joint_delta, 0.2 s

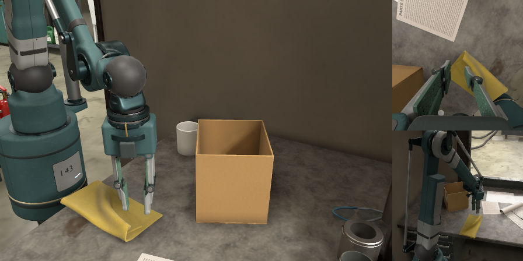R joints 19 18 139 0 90 39, 635 -214 92, 0 0 -100, -85 -53 0, 40. Torso joints 96. Camera 1116 -763 622, -45 78 -44, 87 50 0

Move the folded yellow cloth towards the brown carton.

R504520533501502541500
